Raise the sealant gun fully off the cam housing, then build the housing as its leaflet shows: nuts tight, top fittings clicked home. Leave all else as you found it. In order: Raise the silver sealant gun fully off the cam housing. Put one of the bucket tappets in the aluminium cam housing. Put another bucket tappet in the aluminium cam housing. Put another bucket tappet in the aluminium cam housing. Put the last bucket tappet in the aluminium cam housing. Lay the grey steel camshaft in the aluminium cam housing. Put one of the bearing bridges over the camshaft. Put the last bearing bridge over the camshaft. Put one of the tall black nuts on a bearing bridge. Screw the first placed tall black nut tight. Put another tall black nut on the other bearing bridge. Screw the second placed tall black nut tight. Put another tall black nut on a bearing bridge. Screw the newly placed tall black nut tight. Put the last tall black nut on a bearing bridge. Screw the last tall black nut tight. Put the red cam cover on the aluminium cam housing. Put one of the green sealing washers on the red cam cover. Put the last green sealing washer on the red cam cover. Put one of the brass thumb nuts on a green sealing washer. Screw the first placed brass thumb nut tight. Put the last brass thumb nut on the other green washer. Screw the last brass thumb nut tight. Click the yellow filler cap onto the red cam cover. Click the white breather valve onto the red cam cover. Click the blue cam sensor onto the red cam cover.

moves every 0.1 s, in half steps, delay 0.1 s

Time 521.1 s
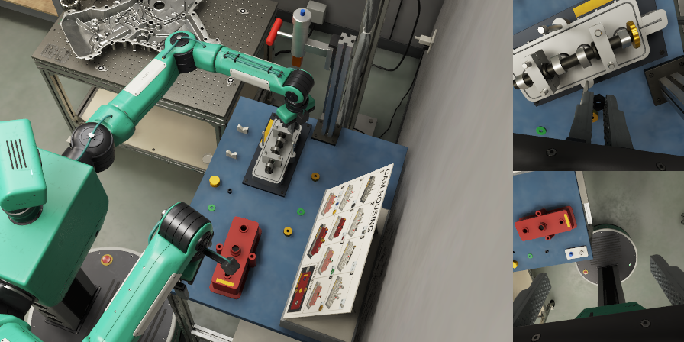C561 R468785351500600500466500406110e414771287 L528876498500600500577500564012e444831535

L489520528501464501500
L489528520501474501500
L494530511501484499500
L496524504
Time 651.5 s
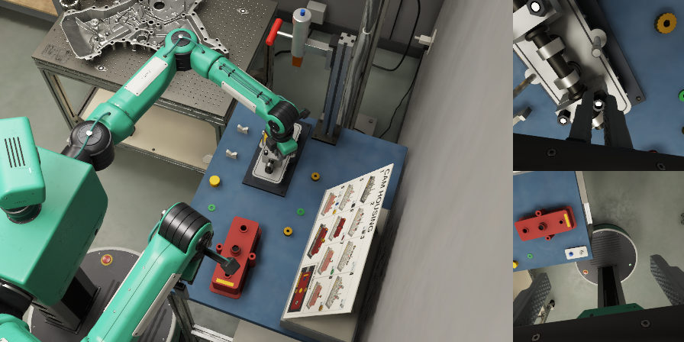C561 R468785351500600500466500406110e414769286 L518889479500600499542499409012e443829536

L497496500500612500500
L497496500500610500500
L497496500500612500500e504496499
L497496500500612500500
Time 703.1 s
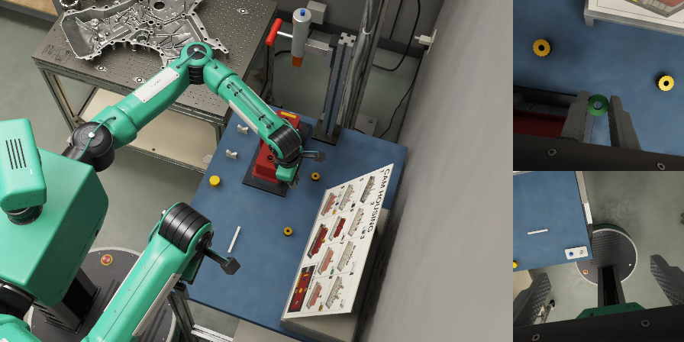C561 R468785351500600500466500406110e414769287 L528885457519598493466500406022e453834529

L450460585
L450464585
L454466581
L458472574
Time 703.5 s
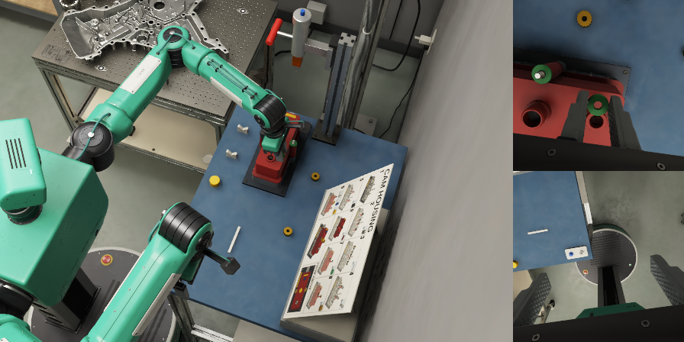C561 R468785351500600500466500406110e414770287 L518876476520598493466500406022e436830540

L461480565
L465488558
L468496553
L476506541
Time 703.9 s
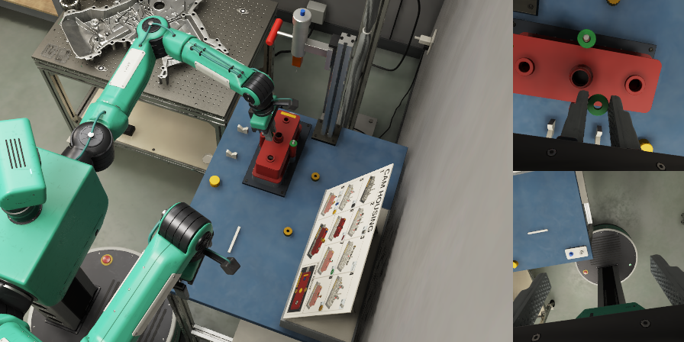C561 R468785351500600500466500406110e414770287 L510872490520598493466500406022e422827546

L482516530e475502509
L489522514e490506504
L496520504
L497512500
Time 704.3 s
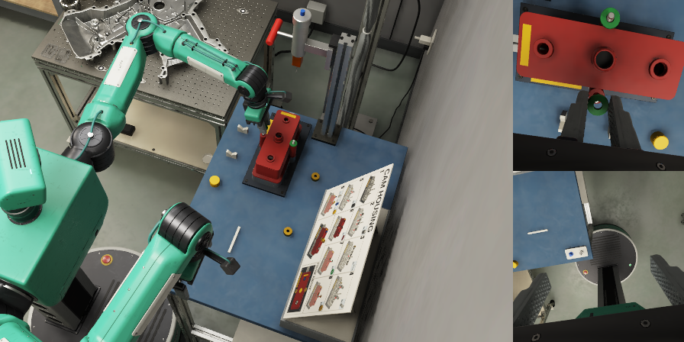C561 R468785351500600500466500406110e414770287 L506876497519598493466500406022e415827548

L496506499
hold
hold
hold
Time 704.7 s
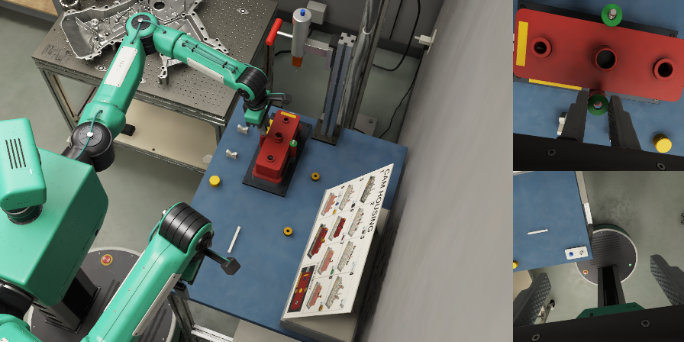C561 R468785351500600500466500406110e414770287 L506878497519598493466500406022e415826548

L496500499
L496502499
L496504499
L497506500
L497508500
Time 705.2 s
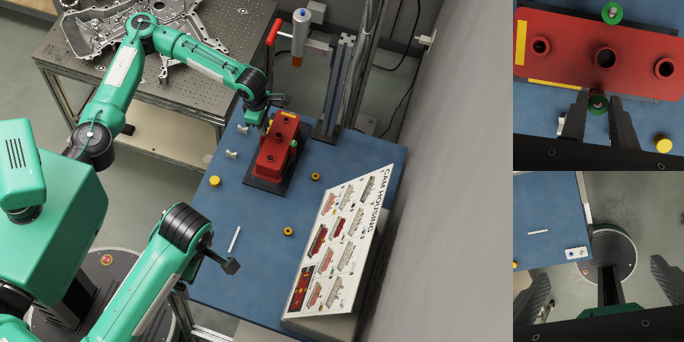C561 R468785351500600500466500406110e414770287 L506879497519598493466500406022e414826548

L496508499
L496508499501500499500
L499508499
L499508499
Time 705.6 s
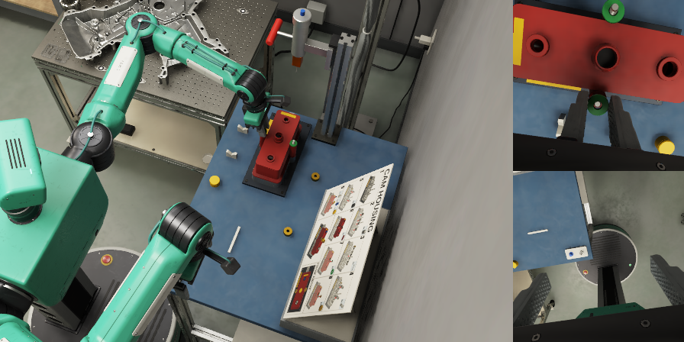C561 R468785351500600500466500406110e414770287 L506881497520598493466500406022e414826548

L499508499
L497508500
L497506500
L497506500
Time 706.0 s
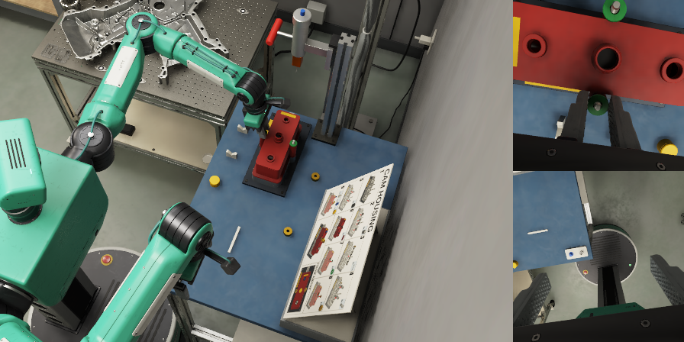C561 R468785351500600500466500406110e414770287 L506883497520598493466501406022e414826548

L497508497
hold
L497500497
L497498500
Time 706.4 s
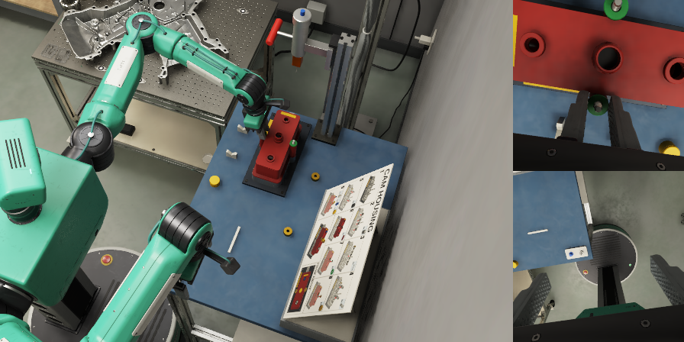C561 R468785351500600500466500406110e414770287 L506884497520598493466501406022e414826548

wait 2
L497498497
hold
L497498497500500500514
L499498499500500500512
hold
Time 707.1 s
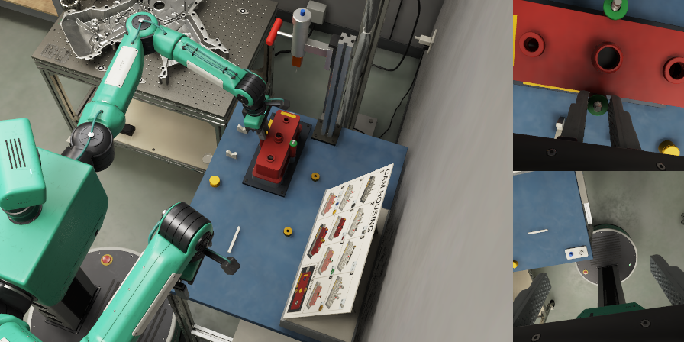C561 R468785351500600500466500406110e414770287 L506884497520598493466501406024e414826548

hold
L500484497500496500500
L507460493500488500500
L530448481501472504500
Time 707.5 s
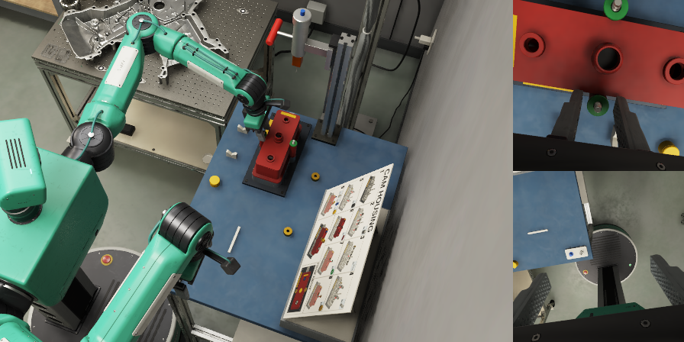C561 R468785351500600500466500406110e414770287 L506884497520598493467500406034e415826548

L561452467501446510500
L580468456500428511512
L586484450500422511500
L583494450499422513500e617512436
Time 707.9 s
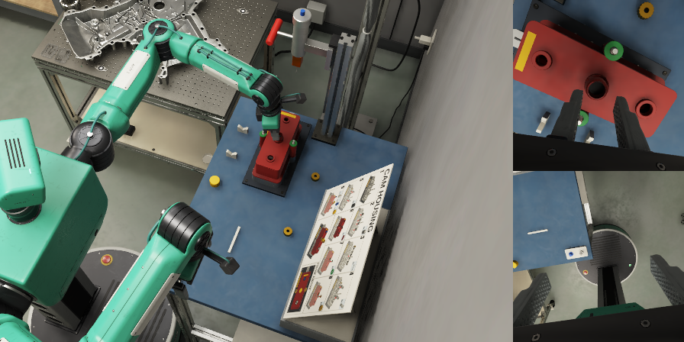C561 R468785351500600500466500406110e414770287 L517875491515599500501500400043e431829542

L580502450497422511500e609508430
L579516451496424510500e596508429
L578536450494426509500
L568556457493434507500
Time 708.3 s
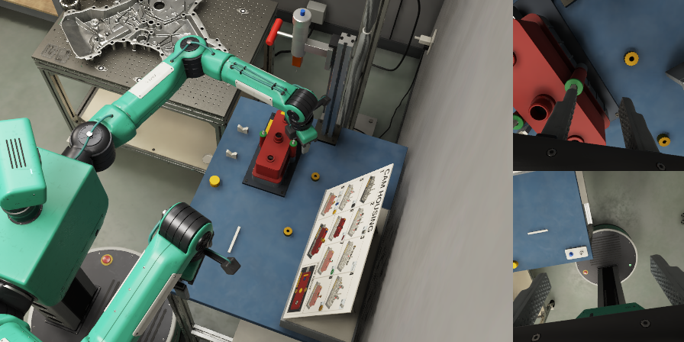C561 R468785351500600500466500406110e414769287 L535876481505600503554500416046e453831528

L551576469494452503500
L530580481497470500500
L511568491499486499500
L501552496499494499500
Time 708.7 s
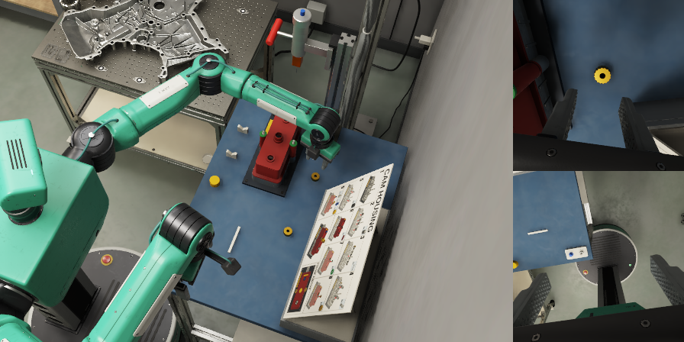C561 R468785351500600500466500406110e414769287 L547890474500600501581501441046e464836517

L499534499
L499520499
hold
hold
